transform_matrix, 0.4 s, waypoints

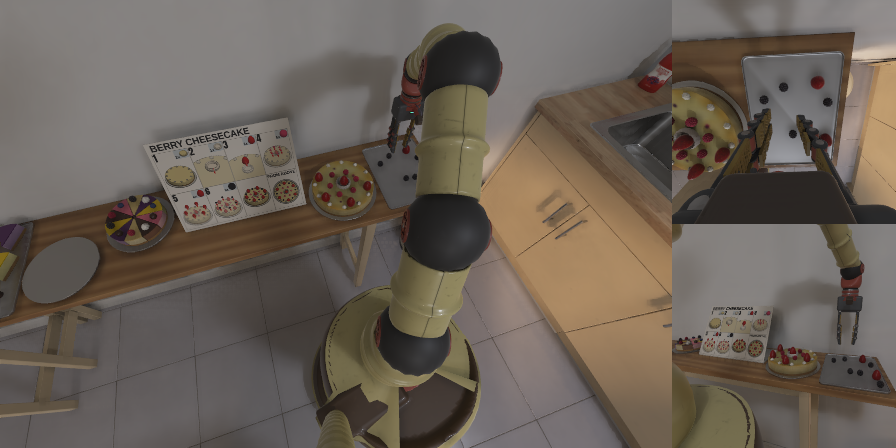R 575 -409 124, -1 1 -100, -21 -98 -1, 41. Base. Camera 36 153 865, 43 -24 -87, -49 -87 0
matrix: 0.977 -0.213 -0.008 0.575 -0.213 -0.977 0.015 -0.409 -0.011 -0.013 -1.000 0.124; gripper: 0.041
base: 0.000 0.000 0.000

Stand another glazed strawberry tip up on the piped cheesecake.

matrix: 0.977 -0.213 0.001 0.609 -0.213 -0.977 0.000 -0.495 0.001 0.000 -1.000 0.073
